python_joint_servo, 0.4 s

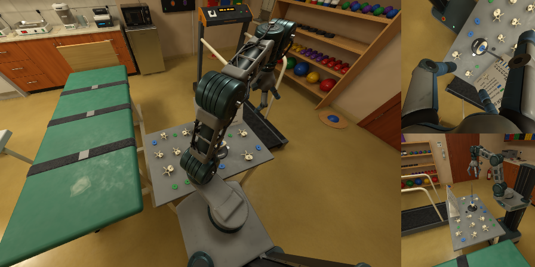R joints -19 82 9 74 3 97 -57, 376 -262 467, 1 0 -100, 99 -16 0, 77, tips 0 -47 157, 124 0 138, 0 49 157, -124 0 138. Torso joints 593. Base. Head -22 52. Camera 10 136 858, 58 -23 -78, -37 -93 0
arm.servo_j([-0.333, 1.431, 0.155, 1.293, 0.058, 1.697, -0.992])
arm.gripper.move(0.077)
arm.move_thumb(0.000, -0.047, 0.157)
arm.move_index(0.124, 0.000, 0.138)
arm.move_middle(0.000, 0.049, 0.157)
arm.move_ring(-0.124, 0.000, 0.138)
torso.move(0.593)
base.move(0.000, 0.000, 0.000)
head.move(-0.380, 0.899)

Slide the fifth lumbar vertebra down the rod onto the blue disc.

arm.servo_j([-0.287, 1.540, 0.199, 1.402, -0.029, 1.540, -1.358])
arm.gripper.move(0.075)
arm.move_middle(0.000, 0.048, 0.157)
